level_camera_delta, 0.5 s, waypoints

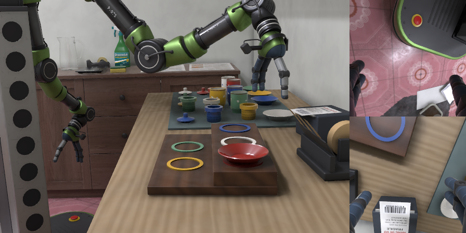R 253 197 1103, 0 100 0, -32 0 95, 114, tips 0 -66 145, 12 65 147, -12 65 146. L -518 630 1836, -14 95 -26, -54 -30 -79, 126, tips 0 75 145, 12 -74 147, -12 -74 147. Base. Camera 1114, -1 23 97, 100 3 0

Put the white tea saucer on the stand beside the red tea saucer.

R567521669501479500501t500501500i500500500m500501500 L500500500 B500500500
